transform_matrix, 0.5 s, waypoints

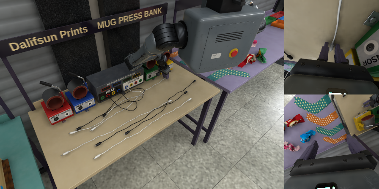R 541 -374 1342, 0 0 -100, 0 100 0, 94. L 452 10 819, 15 -33 -93, 91 42 0, 23. Base. Camera -694 587 1730, 71 -22 -66, -30 -95 0
right matrix: -1.000 0.000 0.000 0.541 0.000 1.000 0.000 -0.374 0.000 0.000 -1.000 1.342; gripper: 0.094
left matrix: -0.389 0.910 0.146 0.452 0.849 0.415 -0.326 0.010 -0.358 -0.003 -0.934 0.819; gripper: 0.023
base: 0.000 0.000 0.000

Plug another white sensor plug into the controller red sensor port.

left matrix: -0.390 0.908 0.149 0.452 0.848 0.418 -0.326 0.010 -0.359 -0.001 -0.933 0.819; gripper: 0.000
